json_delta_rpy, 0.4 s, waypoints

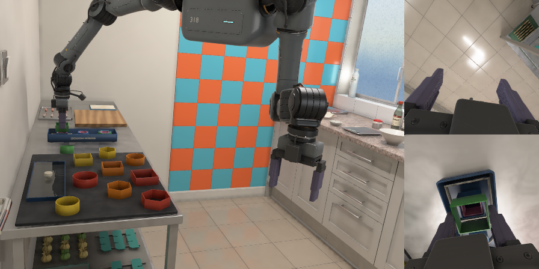R 138 -754 75, 0 0 -100, -55 -83 0, 55. L 274 421 190, 0 0 -100, 0 -100 0, 94. Base. Camera 1080 726 524, -78 -57 -26, -61 79 9

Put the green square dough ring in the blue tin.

{"right": {"position": {"x": -0.1, "y": -0.3, "z": -1.8}, "rotation": {"roll": -0.1, "pitch": 0.0, "yaw": 0.0}, "grip": 0.56}, "left": {"position": {"x": 0.1, "y": -0.1, "z": 0.0}}}
